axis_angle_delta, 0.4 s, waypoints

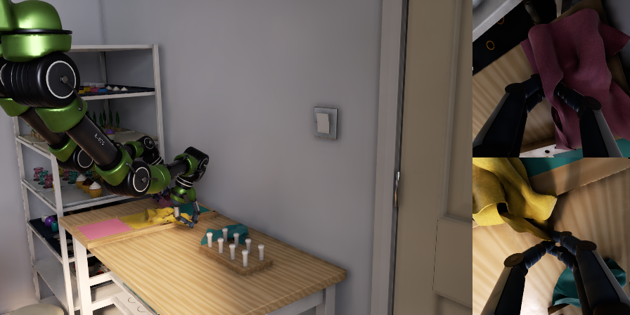R 607 59 806, 24 3 -97, 93 -28 22, 0, tips 0 -3 144, 12 4 147, -12 -2 145. L 683 437 800, 0 16 -99, 81 -57 -10, 0, tips 0 7 145, 12 -3 146, -12 -3 146. Base. Camera -204 -1303 1383, 59 78 -21, 80 -60 -3

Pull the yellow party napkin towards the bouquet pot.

right position: 0.2 1.1 -0.3; rotation: -0.81 0.34 -0.48 2.0; thumb: 0.0 3.0 -2.1; index: 0.0 -2.8 -1.7; middle: 0.0 -2.0 -1.4
left position: 0.2 1.1 0.0; rotation: 0.90 -0.34 0.29 1.1; thumb: 0.0 -3.2 -2.2; index: 0.0 2.4 -1.4; middle: 0.0 2.4 -1.5
base: 0.0 0.0 0.0
